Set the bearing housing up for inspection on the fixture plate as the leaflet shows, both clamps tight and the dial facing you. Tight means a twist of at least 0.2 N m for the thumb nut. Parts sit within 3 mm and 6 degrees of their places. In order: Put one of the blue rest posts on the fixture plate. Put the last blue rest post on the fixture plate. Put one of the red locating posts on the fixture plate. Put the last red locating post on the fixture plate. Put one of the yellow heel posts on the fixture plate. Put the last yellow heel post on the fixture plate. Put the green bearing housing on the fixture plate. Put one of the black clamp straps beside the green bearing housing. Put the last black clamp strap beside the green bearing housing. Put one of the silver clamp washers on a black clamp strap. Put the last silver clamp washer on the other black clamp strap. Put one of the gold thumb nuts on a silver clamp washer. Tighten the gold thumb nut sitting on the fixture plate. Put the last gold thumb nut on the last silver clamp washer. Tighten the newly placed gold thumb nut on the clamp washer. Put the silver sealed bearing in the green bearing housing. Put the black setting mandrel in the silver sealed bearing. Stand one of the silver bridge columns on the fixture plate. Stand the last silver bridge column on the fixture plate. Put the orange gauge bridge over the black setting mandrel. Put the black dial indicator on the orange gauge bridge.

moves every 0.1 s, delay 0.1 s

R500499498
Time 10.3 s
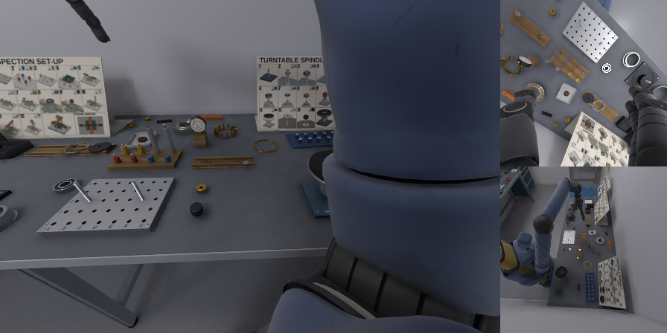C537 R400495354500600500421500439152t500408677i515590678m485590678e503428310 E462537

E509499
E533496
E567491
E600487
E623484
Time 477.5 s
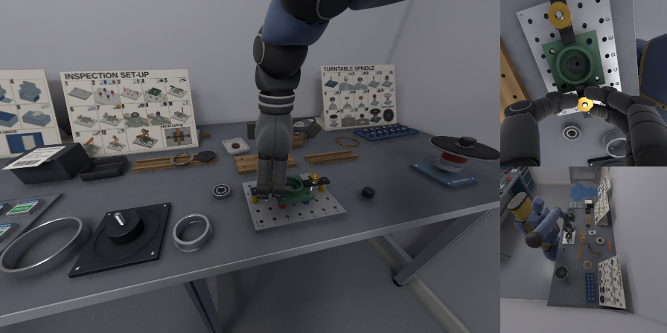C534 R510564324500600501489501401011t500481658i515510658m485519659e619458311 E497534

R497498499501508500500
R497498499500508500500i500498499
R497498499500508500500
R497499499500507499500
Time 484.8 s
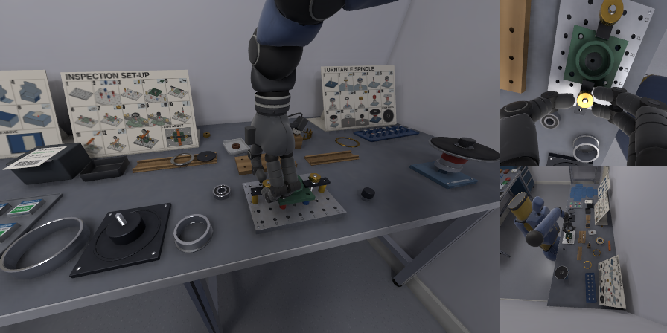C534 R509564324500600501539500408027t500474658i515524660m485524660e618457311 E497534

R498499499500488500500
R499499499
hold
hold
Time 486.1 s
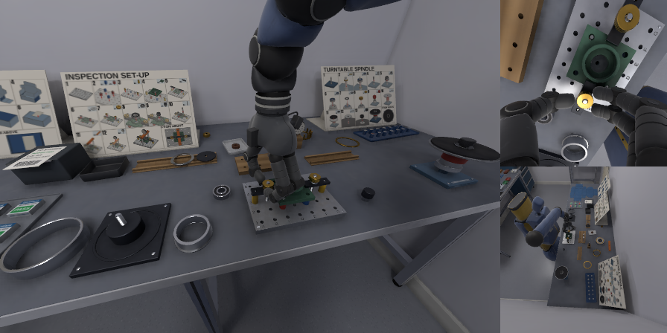C534 R509565324500600501554500416024t500476659i515522660m485523660e618457311 E497534

Rt500504500i500495500m500495500
Rt500498500i500498500m500495500
Ri500500499m500495500
Rm500495501
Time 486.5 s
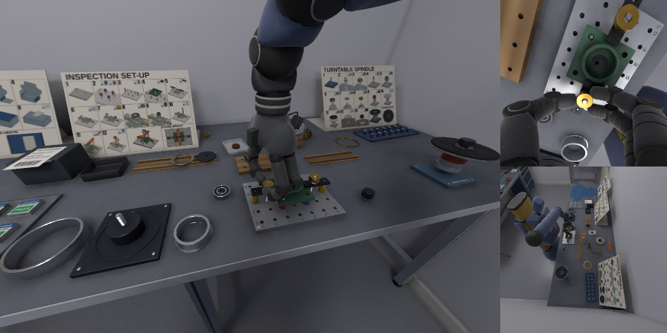C534 R509565324500600500554500416018t500478659i515519661m485518660e618457311 E497534

Rt500504499i500497499m500499499
R499499500t500510496i500492497m500495497
Rt500516492i500487494m500490493
Rt500511494i500490495m500492495
Rt500511494i500489495m500491495
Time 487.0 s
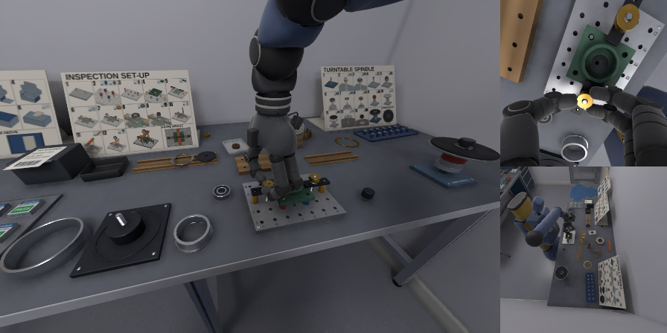C534 R509565324500600501554500416014t500480658i515518660m485515659e618457311 E497534

R499498499500503500500t500508496i500491496m500493497
R499498499500506500500
R499498500500507500500
R499498500500507500500
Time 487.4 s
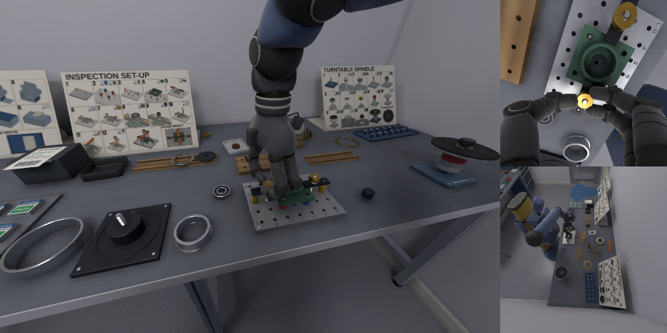C534 R509565324500600500551500414014t500480658i515518659m485515659e618457311 E497534

R499498499500507500500t500510494i500490495m500492496
R499499499500507500500t500512493i500488494m500491495
R499499499500508500500t500513492i500487493m500490494
R499498499500508500500i500487494
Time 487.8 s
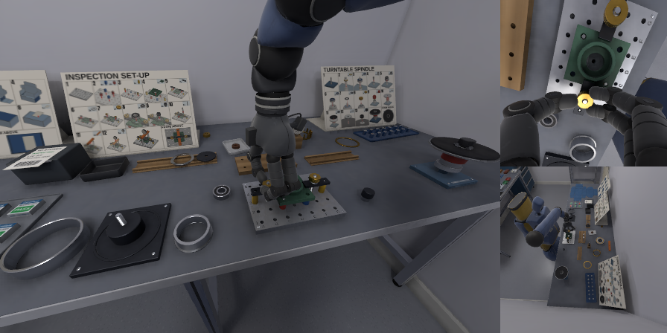C534 R509565324500600500542500409013t500480658i515517659m485515659e618458312 E497534

R499498499500508500500i500488494m500490495
R498498499500507499500
R498498499500505499500e500499497
R498498499500504500500
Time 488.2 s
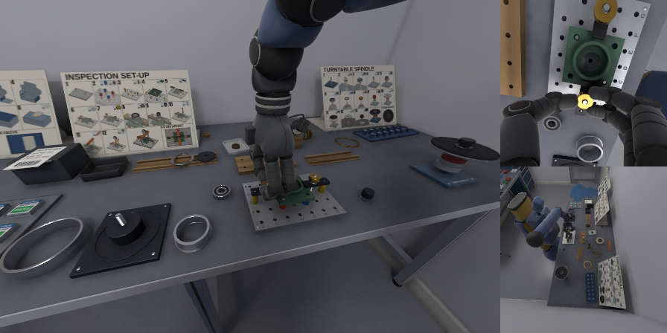C534 R509565324500600500533500406013t500480657i515516659m485515659e618458312 E497534

R498498499501504500500
hold
R498498499500503500500
R498498499500503500500
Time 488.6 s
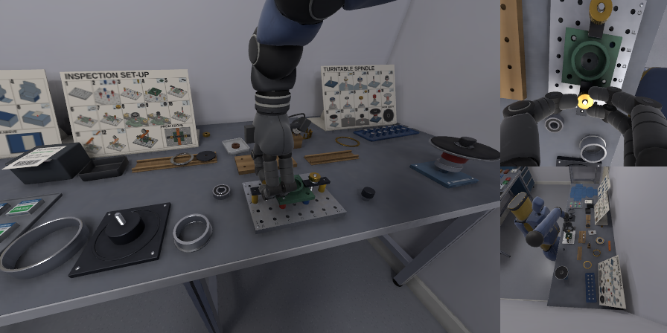C534 R509564324501600500529500404013t500481657i515517659m485515659e617457311 E497534

R498498499500503500500
R498498499500503500500
R498498499500504500500
R498498499501504499500
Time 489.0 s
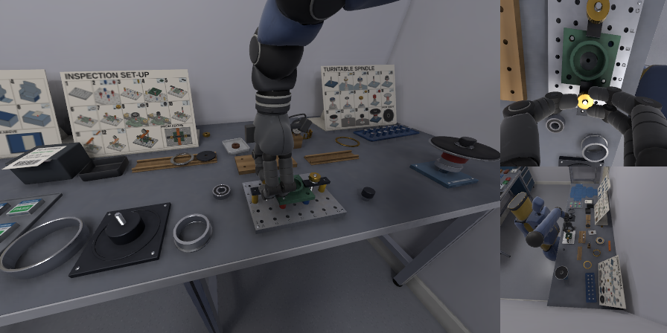C534 R509564324500600500525500403013t500481657i515516659m485515659e618458311 E497534

R498499499501503499500
R497499499500503500500
R498498499500503500500
R498498499500504500500
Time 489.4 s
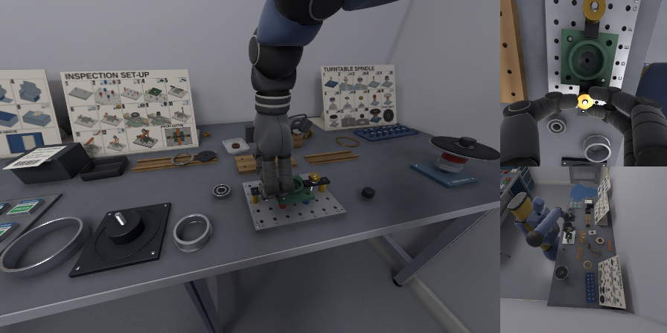C534 R509564324500600500522500402013t500481657i515517659m485515659e618458312 E497534

hold
R497498499501503500500
R497498499501504499500
R497498499500504499500
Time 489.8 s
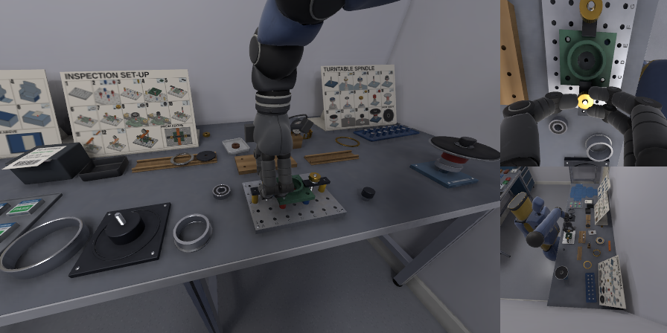C534 R509564324500600500519500402013t500481657i515517659m485515659e618458312 E497534

R497498499500505500500
R497498499500507500500
R498498499501508500500
R497498499501508500500
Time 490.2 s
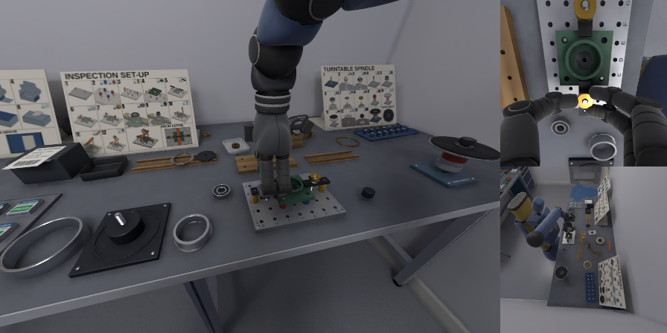C534 R509564324500600500512500401013t500481657i515517659m485514659e617458312 E497534

R497498499500508500500
R497498499500509500500e500499499
R498498500500509499500i500486493m500493497
R499498500501508499500
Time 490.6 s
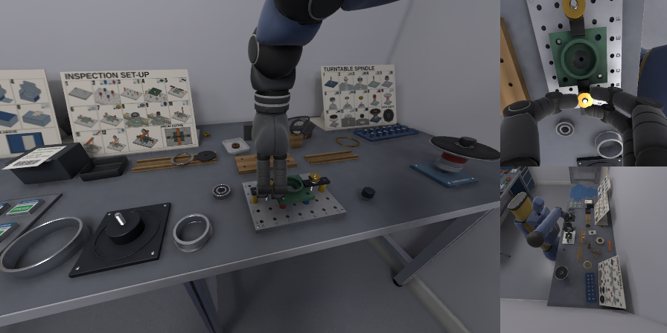C534 R509564324500600500503500400012t500481657i515518659m485512658e617458312 E497534

R499498500500508500500
R498498500500508500500
R498499500500508500500
R498499500501507500500
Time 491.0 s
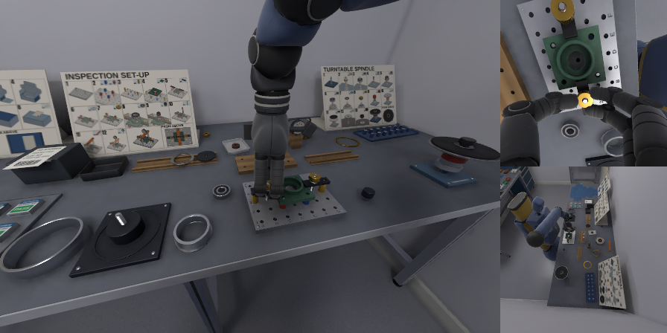C534 R509564324501600499491500400012t500481657i515518659m485513659e617458312 E497534

R498498500501505500500
hold
R498499500
hold
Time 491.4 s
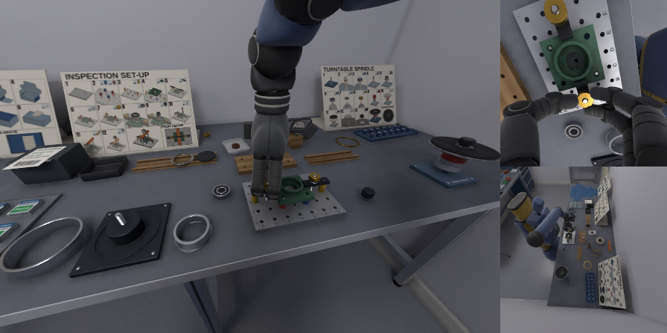C534 R509564324500600500485500401012t500481657i515518659m485513659e617458312 E497534

Rt500512493i500485492m500494497
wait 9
R498499500500504500500
R498499500500507500500
R498499500500508500500
R498499500500508499500
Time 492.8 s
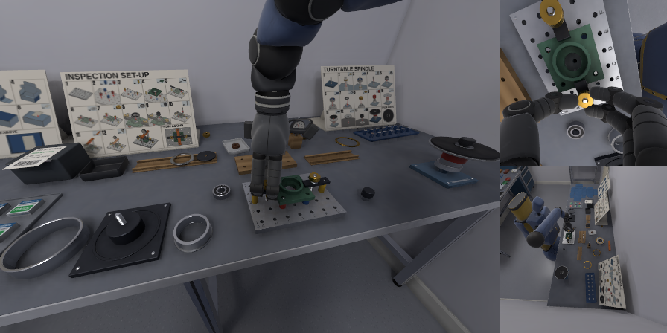C534 R509564324500600500481500402012t500481657i515518659m485513659e618458313 E497534

R498499500500508499500
R498499499500508500500e502499498
R498499499500508500500
R499499499501508500500
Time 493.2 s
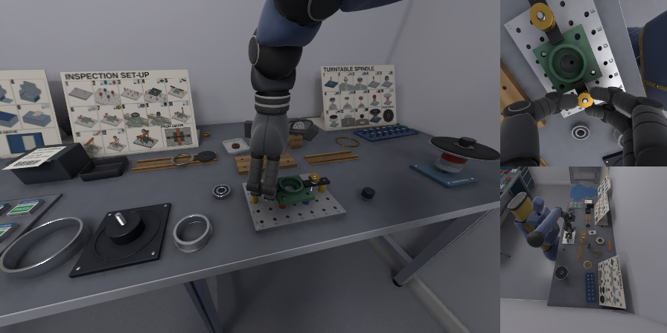C534 R509565324500600500469500405012t500481657i515518659m485513659e618458313 E497534

R498499500501508500500
R498499500500507500500
R498499500500505499500
hold
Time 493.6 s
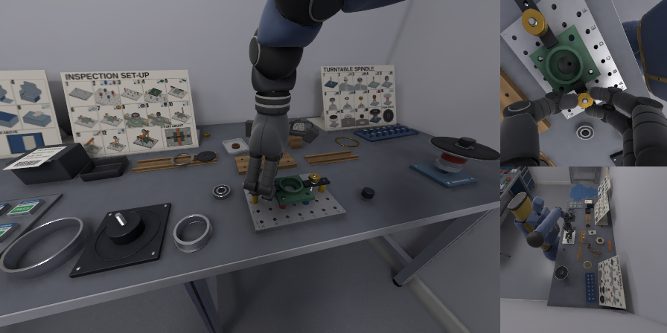C534 R509565324500600500461500408012t500481657i515518659m485513659e618458313 E497534

Ri500485491m500494498
hold
hold
R498498500500501500500
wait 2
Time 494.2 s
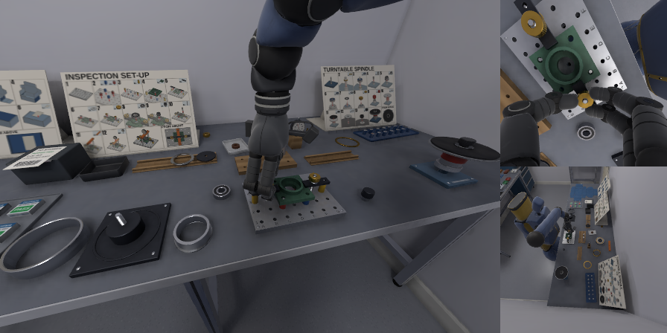C534 R509565324501600500460500408012t500481657i515518659m485513659e618458313 E497534

hold
R499499499500500500500
hold
hold
hold
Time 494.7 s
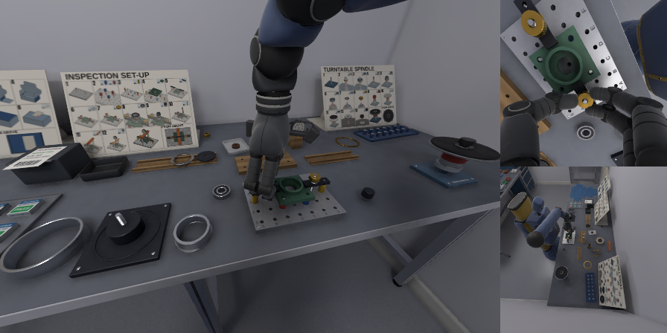C534 R509565324500600500460500408012t500481657i515518659m485513659e618459313 E497534

R499499499500500500500
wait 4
Rt500506497i500492496m500497499
Rt500499500i500499500m500499500
Rt500499500i500501500m500501500
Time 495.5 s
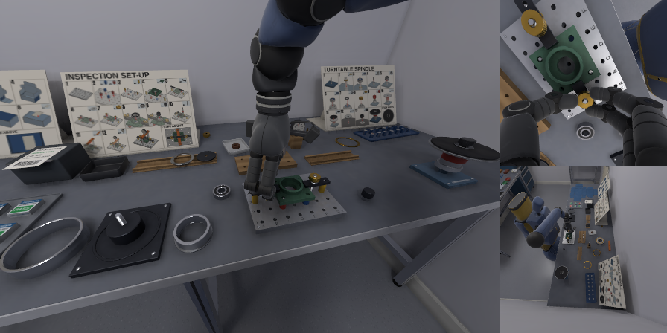C534 R509565324500600500461500408013t500480657i515518659m485513659e619459313 E497534

Rt500498500i500503500m500503500
Rt500498500
hold
Rm500502500
Rt500501500m500501500
R499498499t500495500i500507500m500511500
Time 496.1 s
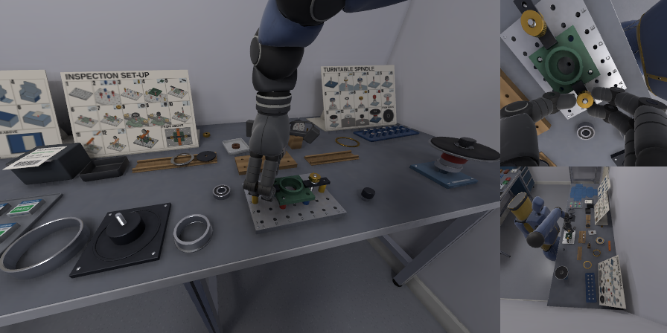C534 R509565324500600500460500408020t500477657i515521659m485517659e618459313 E497534

R498495499500501499500i500509500m500510500
R498491500t500495501i500506501
R499487500i500501501m500503501
R498482499t500497501i500501501m500503501
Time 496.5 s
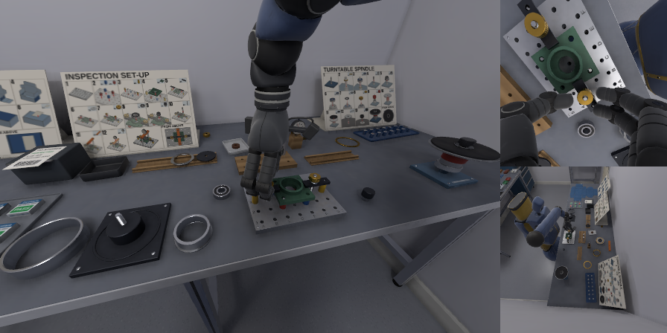C534 R509562325501600500459500409033t500472658i515528660m485527659e618458312 E497534

R494477500501498500500
R492480500501497500500i500501500
hold
R498497499
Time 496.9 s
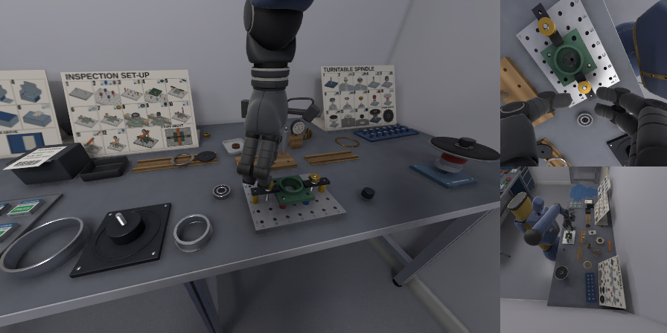C534 R507555325500600500462501408036t500470659i515529660m485529660e617455309 E497534

hold
hold
R489498502500493500500t500496500i500504500m500504500e492497502
R480498505500486500500
R477499506500484500500
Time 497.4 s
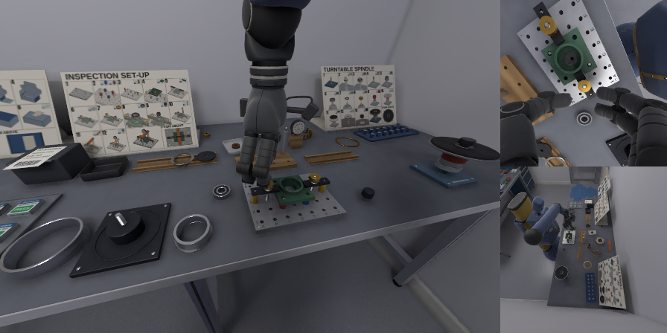C534 R506554325500600500465500406038t500469659i515530660m485530660e615454309 E497534

R480501505500484500500
R481501505500483500500e484497506
R481501504500483500500
R481501504500484501500
